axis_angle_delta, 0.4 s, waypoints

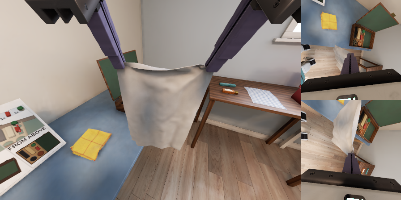R 394 -110 463, 53 0 -85, 85 0 53, 2. L 395 104 464, 53 0 -85, 85 0 53, 2. Base. Head 5 35. Camera 158 8 526, 82 7 -57, 9 -100 0

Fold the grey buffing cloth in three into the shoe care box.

right position: 0.0 0.0 0.0; rotation: -0.64 0.20 -0.75 0.1; gripper: 0.0
left position: 0.0 0.0 0.0; rotation: -0.17 -0.36 0.92 0.4; gripper: 0.0
base: 0.0 0.0 -11.0
head: -0.1 0.0
